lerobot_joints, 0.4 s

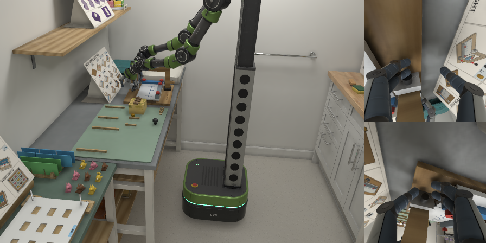R joints 11 27 44 61 -55 122, 642 -185 47, -5 46 -88, -89 -42 -17, 24, tips 0 -21 145, 12 20 146, -12 20 146. L joints -25 23 52 -28 -21 -129, 664 -51 53, 26 -27 -93, 96 1 27, 59, tips 0 39 145, 12 -37 147, -12 -37 146. Torso joints 816. Base. Camera 68 2134 949, 8 -88 -46, -99 -11 3
{"right_j1.pos": 10.8, "right_j2.pos": 27.1, "right_j3.pos": 44.0, "right_j4.pos": 60.6, "right_j5.pos": -55.2, "right_j6.pos": 121.7, "right_grip.pos": 19, "right_thumb_x.pos": 0.0, "right_thumb_y.pos": -21.1, "right_thumb_z.pos": 145.2, "right_index_x.pos": 11.5, "right_index_y.pos": 19.6, "right_index_z.pos": 146.2, "right_middle_x.pos": -11.5, "right_middle_y.pos": 19.5, "right_middle_z.pos": 146.4, "left_j1.pos": -25.0, "left_j2.pos": 22.9, "left_j3.pos": 52.3, "left_j4.pos": -28.2, "left_j5.pos": -20.5, "left_j6.pos": -129.0, "left_grip.pos": 47, "left_thumb_x.pos": 0.0, "left_thumb_y.pos": 38.9, "left_thumb_z.pos": 145.3, "left_index_x.pos": 11.5, "left_index_y.pos": -37.4, "left_index_z.pos": 146.6, "left_middle_x.pos": -11.5, "left_middle_y.pos": -37.4, "left_middle_z.pos": 146.2, "t1.pos": 815.8, "forward.pos": 0.0, "left.pos": 0.0, "turn_left.pos": 0.0}

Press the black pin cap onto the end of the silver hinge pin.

{"right_j1.pos": 9.5, "right_j2.pos": 28.1, "right_j3.pos": 42.3, "right_j4.pos": 60.0, "right_j5.pos": -56.0, "right_j6.pos": 122.4, "right_grip.pos": 18, "right_thumb_x.pos": 0.0, "right_thumb_y.pos": -20.1, "right_thumb_z.pos": 145.2, "right_index_x.pos": 11.5, "right_index_y.pos": 19.6, "right_index_z.pos": 147.2, "right_middle_x.pos": -11.5, "right_middle_y.pos": 19.4, "right_middle_z.pos": 146.4, "left_j1.pos": -25.0, "left_j2.pos": 22.9, "left_j3.pos": 52.4, "left_j4.pos": -28.2, "left_j5.pos": -20.6, "left_j6.pos": -129.0, "left_grip.pos": 47, "left_thumb_x.pos": 0.0, "left_thumb_y.pos": 39.1, "left_thumb_z.pos": 145.3, "left_index_x.pos": 11.5, "left_index_y.pos": -37.8, "left_index_z.pos": 146.7, "left_middle_x.pos": -11.5, "left_middle_y.pos": -37.4, "left_middle_z.pos": 146.4, "t1.pos": 815.8, "forward.pos": -0.1, "left.pos": 0.0, "turn_left.pos": 0.0}
